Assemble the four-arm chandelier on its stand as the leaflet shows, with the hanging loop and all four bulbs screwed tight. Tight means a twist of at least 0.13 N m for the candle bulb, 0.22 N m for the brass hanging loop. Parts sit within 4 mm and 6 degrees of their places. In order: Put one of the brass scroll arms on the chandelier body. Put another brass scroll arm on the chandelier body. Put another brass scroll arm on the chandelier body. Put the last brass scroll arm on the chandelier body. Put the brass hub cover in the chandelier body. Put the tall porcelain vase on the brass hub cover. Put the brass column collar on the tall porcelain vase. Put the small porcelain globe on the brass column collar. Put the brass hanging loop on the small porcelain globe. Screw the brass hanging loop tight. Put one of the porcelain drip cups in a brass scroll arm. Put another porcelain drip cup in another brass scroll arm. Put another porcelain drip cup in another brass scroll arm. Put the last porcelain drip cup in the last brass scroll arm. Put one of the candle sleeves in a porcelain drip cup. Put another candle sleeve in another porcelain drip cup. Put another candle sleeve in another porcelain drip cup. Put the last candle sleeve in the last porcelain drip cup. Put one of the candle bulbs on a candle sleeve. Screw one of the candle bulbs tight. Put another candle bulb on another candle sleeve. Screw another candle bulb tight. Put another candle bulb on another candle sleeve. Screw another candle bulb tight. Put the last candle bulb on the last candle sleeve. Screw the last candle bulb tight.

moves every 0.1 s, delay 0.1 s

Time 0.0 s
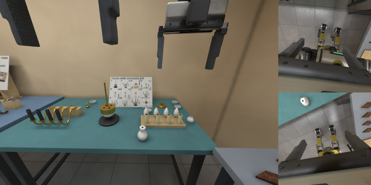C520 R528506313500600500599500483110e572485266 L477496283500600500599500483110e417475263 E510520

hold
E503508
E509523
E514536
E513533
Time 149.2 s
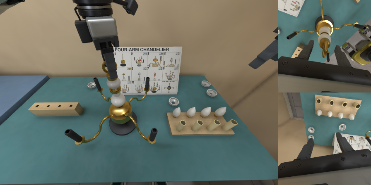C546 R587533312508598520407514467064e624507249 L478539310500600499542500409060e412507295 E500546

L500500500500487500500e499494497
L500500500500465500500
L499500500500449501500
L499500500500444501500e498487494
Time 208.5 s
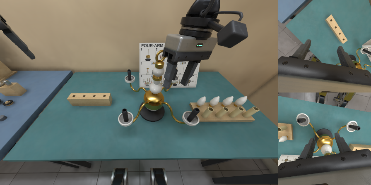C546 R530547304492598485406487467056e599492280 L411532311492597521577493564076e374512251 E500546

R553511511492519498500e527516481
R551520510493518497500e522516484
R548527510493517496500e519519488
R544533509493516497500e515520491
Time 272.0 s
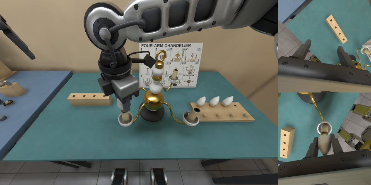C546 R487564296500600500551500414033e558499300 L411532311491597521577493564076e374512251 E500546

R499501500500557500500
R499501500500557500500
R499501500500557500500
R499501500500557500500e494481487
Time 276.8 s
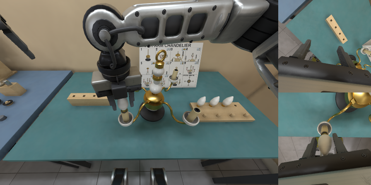C546 R486564296501600500593500536045e558507304 L411532311492598521577493564076e374512251 E500546

R500500500500467500500
hold
hold
R500500500500500500500
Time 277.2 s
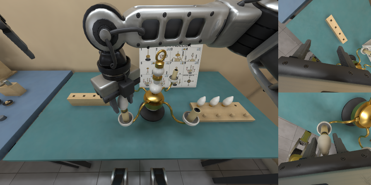C546 R486564296501600500572499570045e558511305 L411532311492597521577493564076e374512251 E500546

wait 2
R500500500500502500460
R500500500500508500460
R500500500500526500466
R500500500500545500500e500489497
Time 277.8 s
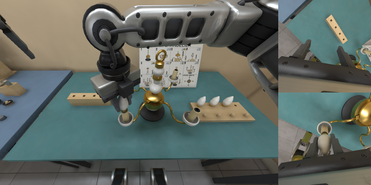C546 R486564296501600500579499562033e558510305 L411532311492597521577493564076e374512251 E500546

R500500500500553500500
R500500500500554500500
R500500500500554500500e501488496
R500500500500554500500
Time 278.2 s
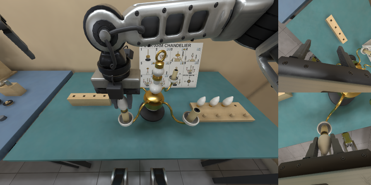C546 R486564296501600499599499487033e558506303 L411532311492597521577493564076e374512251 E500546

R500501500500554500500
R500500500500554500500e500485494
R500500500500554500500
R500501500500554500500
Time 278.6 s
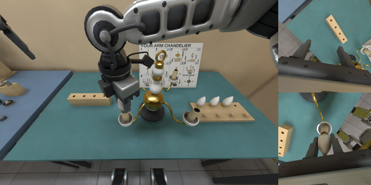C546 R487565296500600499558499418033e558500301 L411533311492597521577493564076e374512251 E500546

R500501500501554500500
R500501500501554500500e497483491
R500501501500554500500
R500501501500554500500
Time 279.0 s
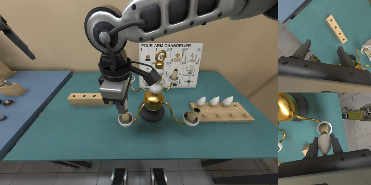C546 R487565296499600500479500402033e557494298 L411533311492597521577493564076e374512251 E500546

R500501500501554500500e494482488
R500501500501554500500
R500501501500554500500
R500501501500554499500
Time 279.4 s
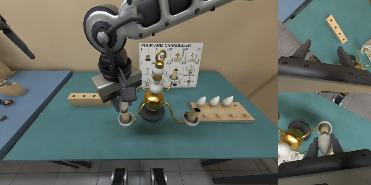C546 R487564296499600501414500449033e555486293 L411532311492597521577493564076e374512251 E500546

R500501501500554499500e489481484
R500501501500554500500
R500501501501554499500
R500501500500551499500
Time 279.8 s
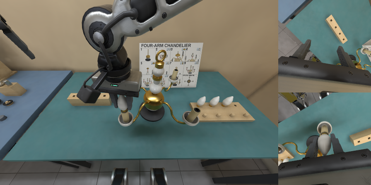C546 R486565296500600501404500528034e551479287 L411532311492597521577493564076e374512251 E500546

R500500500500533500500
R499500500500513500500
hold
hold
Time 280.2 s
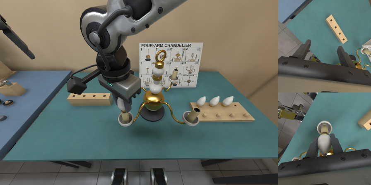C546 R486565296501600501421500561033e548475282 L411532311491597521577493564076e374512251 E500546

R499500500500502500521
hold
hold
hold
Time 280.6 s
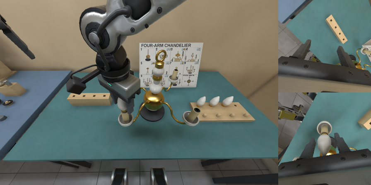C546 R486565296501600501422500563054e548475282 L411532311492597521577493564076e374512251 E500546

hold
hold
R500489500
R500477499
R501468500
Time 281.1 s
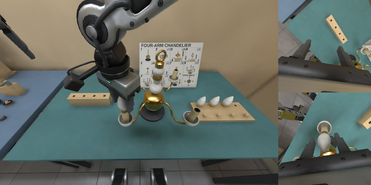C546 R486561296501600501422500563054e548474282 L411532311492597521577493564076e374512251 E500546

R503464501500499500511
R512466504500495500500
R524472508500491500500
R538484514500486500500
